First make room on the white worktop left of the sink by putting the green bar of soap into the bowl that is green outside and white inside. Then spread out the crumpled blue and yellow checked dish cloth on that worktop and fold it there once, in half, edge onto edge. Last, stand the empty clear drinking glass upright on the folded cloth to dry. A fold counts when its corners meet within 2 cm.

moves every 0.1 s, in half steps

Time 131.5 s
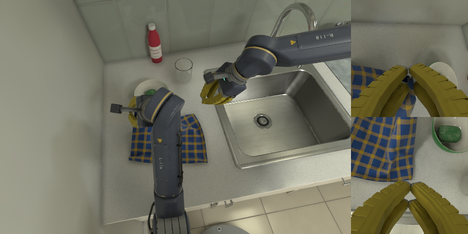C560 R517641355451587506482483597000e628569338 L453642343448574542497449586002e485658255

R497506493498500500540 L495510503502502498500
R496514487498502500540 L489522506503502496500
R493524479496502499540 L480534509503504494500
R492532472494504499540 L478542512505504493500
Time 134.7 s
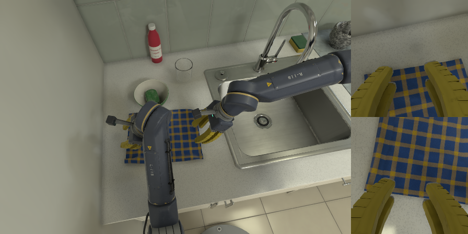C560 R510665333453588496490500599046e619585338 L444663330446583517503482598047e482663249

hold
hold
R495506505500502500500 L497506504496498499500
R488512510 L494514509490496498500
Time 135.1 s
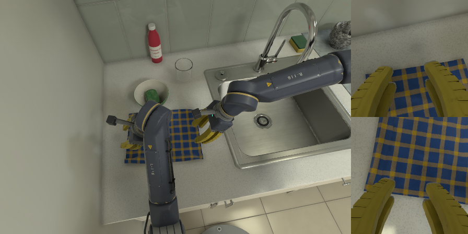C560 R510665333453588496490500600046e619586338 L444664330446583516503483599047e482663249

R481518515498504500500 L491522517486494498500
R477522516498506502500 L490528521484492497500
R477526516 L489532518484492497500
R479528515500504500500 L491530517486494498500
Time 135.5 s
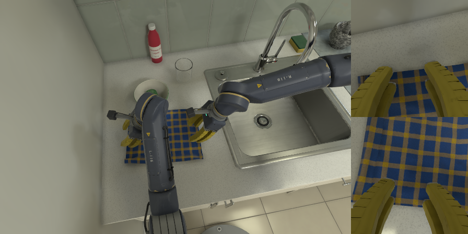C560 R505670337453588496493501600046e615590338 L441670334447585502497495600047e483657255

R486526512 L494528511490496496500
R493524507 L497524508
R498518502 L500520502498500500500
R498512500 L498514500
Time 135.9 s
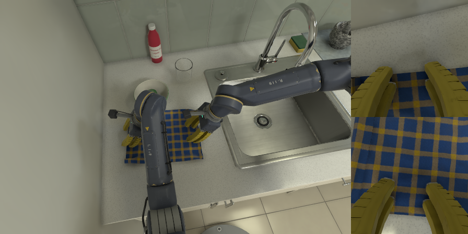C560 R503675338453588497495501600046e612593337 L440675335449586497495501600047e481655257

R500506502
hold
L500502500
hold
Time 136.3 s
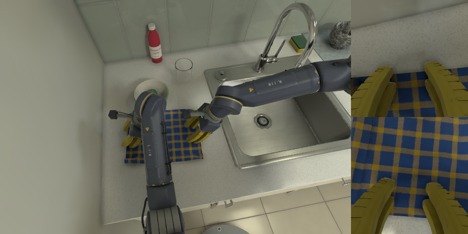C560 R503676339453588497495501600046e612594337 L440676335449586497495500600046e481656257

hold
R498502500 L498504500
R498504500 L498506500
L496506499
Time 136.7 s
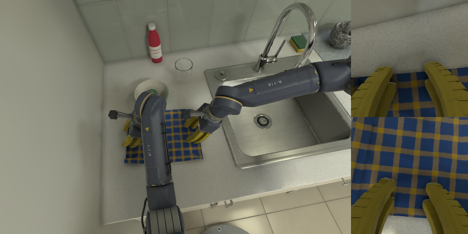C560 R503676339453588497495501600046e611594337 L440676335449586497495500600046e481656257

R500504500 L496508499
R498506500
R498506500500500500490 L498508500500500500490
R500506500500500500490 L498508500500500500490
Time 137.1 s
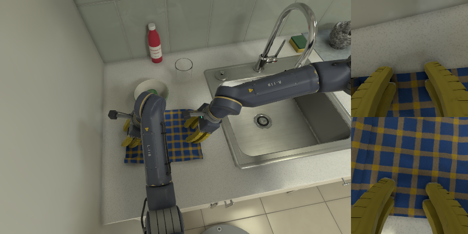C560 R503676339453588497495500600045e611594337 L440676335449586497495500600046e481656257

R500506500500500500490 L498508500500500500490
hold
R500506500500500500490
R500506500500500500490 L498508500498500500490
